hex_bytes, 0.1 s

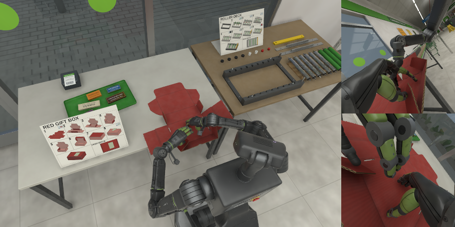R 181 1300 735, 4 100 -2, -80 5 60, 87, tips 15 -4 124, 21 98 126, 4 98 125, -12 98 122, -28 98 106. L 130 1222 642, 51 71 49, -52 71 -48, 68, tips 15 -7 125, 21 -90 125, 4 -90 125, -12 -91 122, -28 -92 108. Base. Camera 1319, 2 83 55, 100 -2 0

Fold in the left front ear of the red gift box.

80180780280080080007D80080080080080080080080080080080080080080080076A7B96D7800800800448800800800800800800800800800800800800800800800800800800
